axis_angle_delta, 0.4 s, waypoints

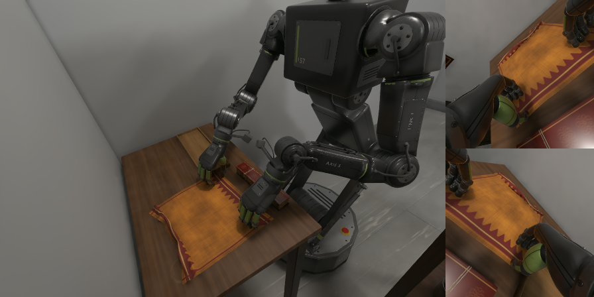R 493 -17 15, 1 0 -100, 97 25 1, 34, tips 15 22 124, 21 72 125, 4 71 125, -13 72 121, -27 74 109. L 461 180 15, 0 0 -100, -100 -1 0, 34, tips 15 -22 124, 21 -72 125, 4 -71 125, -12 -72 122, -27 -74 109. Base. Camera 652 504 549, -29 -75 -60, -88 45 -14

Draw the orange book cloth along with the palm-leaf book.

right position: 0.0 -0.1 -0.4; rotation: -0.50 0.87 -0.06 0.7; gripper: 3.4; thumb: 0.0 0.0 0.0; index: 0.0 0.0 0.0; middle: 0.0 0.0 0.0; ring: 0.0 0.0 0.0; little: 0.0 0.0 0.0
left position: -0.1 0.0 -0.4; gripper: 3.5; thumb: 0.0 0.0 0.0; index: -0.1 -0.1 0.0; middle: 0.0 0.0 0.0; ring: 0.0 0.0 0.0; little: 0.0 0.0 -0.1
base: 0.0 0.0 0.0
